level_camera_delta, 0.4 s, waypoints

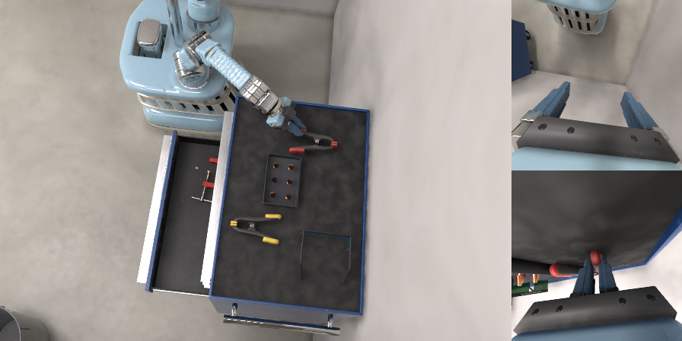R 207 1479 656, 69 68 -27, 37 -1 93, 14. L 206 1561 1436, 0 100 0, 11 0 99, 94. Camera 1893, 4 94 33, 100 -4 0

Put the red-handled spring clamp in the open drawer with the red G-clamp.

R484461501499500500487 L500500500500500500500
